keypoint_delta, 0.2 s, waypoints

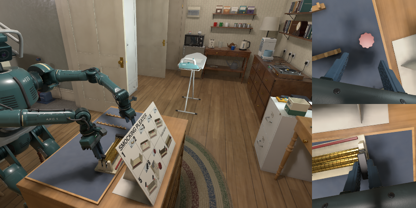R -248 587 628, 25 97 -6, -21 0 -98, 15. L -143 608 935, 18 97 17, 68 0 -74, 62. Base. Camera 1534, 1 45 89, 100 -2 0

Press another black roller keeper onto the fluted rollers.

R514501499499500484505500513 L500500500 B500500500
